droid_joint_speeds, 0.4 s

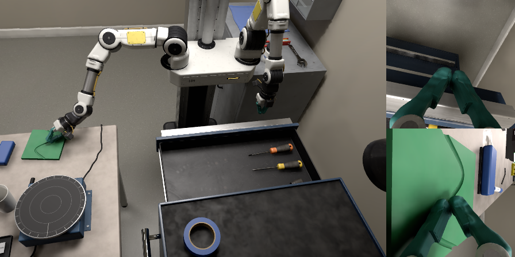R joints 100 85 46 80 11 -32 29, 299 -746 29, 33 -78 -52, 20 -48 85, 0. L joints -5 10 -5 142 2 24 -2, 332 181 135, 7 0 -100, -1 100 0, 0. Torso joints 679. Camera 1100 -360 1050, -60 18 -78, 19 98 8

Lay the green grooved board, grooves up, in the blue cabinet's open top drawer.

[0.29, -0.10, 0.01, 0.57, -0.23, -0.28, 0.12, 1.00, -0.01, 0.00, 0.00, 0.00, -0.01, 0.01, 0.01, 1.00, -0.001]
